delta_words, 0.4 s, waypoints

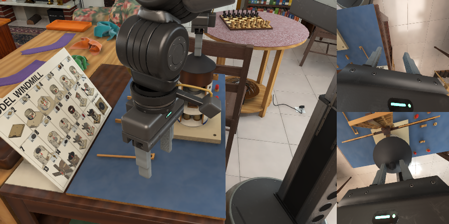R 99 347 785, 1 100 0, 14 0 99, 37. L -18 347 319, 0 100 0, -50 0 -87, 60. Base. Camera 661, 1 61 79, 100 -1 0

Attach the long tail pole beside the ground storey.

R right 4 up 54 away 41 tipaway 0 L right 0 B500500500
